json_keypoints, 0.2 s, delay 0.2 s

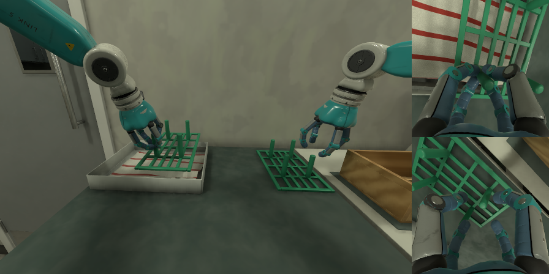R 608 -258 107, 20 14 -97, -98 8 -19, 51, tips 0 -32 124, 32 0 123, 0 32 123, -31 0 123. L 568 195 113, 38 -17 -91, 79 -46 41, 10, tips 0 13 123, 10 0 123, 0 -10 122, -11 0 123. Base. Head 6 20. Camera 169 9 284, 93 9 -34, 10 -100 0
{"right": {"points": [583.8, -274.5, 223.8, 642.1, -261.1, 114.0, 573.0, -255.4, 100.7], "thumb": [0.0, -32.0, 123.5], "index": [31.8, 0.0, 123.4], "middle": [0.0, 32.0, 123.3], "ring": [-31.3, 0.0, 123.1]}, "left": {"points": [523.0, 214.6, 222.3, 580.0, 187.9, 119.0, 556.6, 201.5, 106.9], "thumb": [0.0, 13.2, 122.8], "index": [10.5, 0.0, 123.1], "middle": [0.0, -9.9, 122.4], "ring": [-10.8, 0.0, 122.7]}, "base": [0.0, 0.0, 0.000], "head": [0.100, 0.351]}

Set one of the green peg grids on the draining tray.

{"right": {"points": [583.7, -274.2, 224.1, 642.1, -260.8, 114.4, 573.0, -255.1, 101.0], "thumb": [0.0, -31.9, 123.6], "index": [31.7, 0.0, 123.4], "middle": [0.0, 32.4, 123.6], "ring": [-31.2, 0.0, 123.2]}, "left": {"points": [519.7, 263.6, 222.7, 573.1, 239.0, 117.6, 557.3, 248.2, 109.4], "thumb": [-1.0, -2.8, 112.8], "index": [-12.6, -3.0, 107.1], "middle": [-5.0, 6.1, 112.4], "ring": [8.2, -3.0, 110.7]}}
